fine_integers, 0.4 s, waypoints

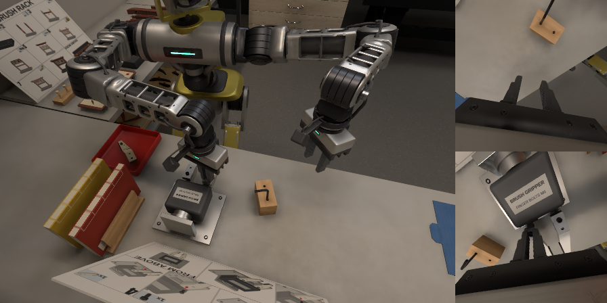R 419 128 84, 0 0 -100, -38 -92 0, 9. L 380 388 151, 0 -1 -100, -84 -54 0, 38. Base. Camera 774 269 638, -62 -14 -77, -18 98 -4
41933,12767,8352,-30794,6158,30,889,38023,38795,15136,27476,-15117,17,3771,0,0,0

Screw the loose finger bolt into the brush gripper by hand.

41900,12787,8353,-24427,19717,17,669,38039,38785,15152,27465,-15143,-7,3771,-25,3,-2
